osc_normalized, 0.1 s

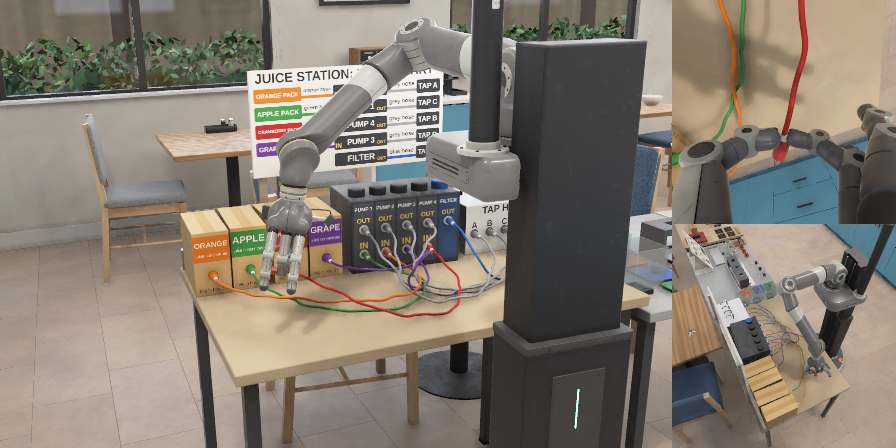R 363 427 920, -5 17 -98, -93 34 11, 6, tips 0 -16 157, 30 98 175, 0 13 160, -30 94 177. Base. Camera -1181 764 1508, 92 -28 -29, -30 -96 -2

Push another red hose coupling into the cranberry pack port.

[0.053, -0.028, 0.019, 0.013, 0.016, -0.106, 1.00, 0.000, 0.000, 0.000, 0.000, 0.000, 0.000, 0.000, 0.000, 0.000, 0.000, 0.000, 0.000, 0.000, 0.000, 0.000]
